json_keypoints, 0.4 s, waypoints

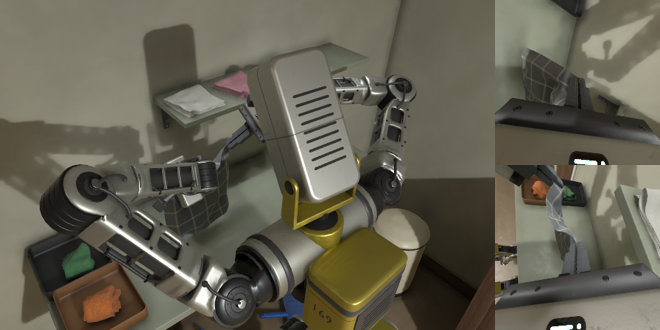R 410 -81 313, 41 63 -66, 88 -7 47, 2. L 421 121 266, 79 2 -62, 62 2 79, 2. Base. Camera -303 468 917, 61 -52 -60, -65 -76 0
{"right": {"points": [361.3, -157.5, 391.6, 400.7, -80.5, 307.7, 419.9, -82.1, 318.0]}, "left": {"points": [326.6, 118.0, 339.7, 427.8, 120.8, 274.4, 414.4, 120.5, 257.3]}, "base": [0.0, 0.0, 0.000]}

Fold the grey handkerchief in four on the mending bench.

{"right": {"points": [351.1, -161.5, 352.8, 402.9, -77.7, 283.2, 422.8, -81.2, 298.4]}, "left": {"points": [326.4, 131.7, 355.0, 429.5, 137.6, 292.9, 417.8, 140.7, 277.0]}}
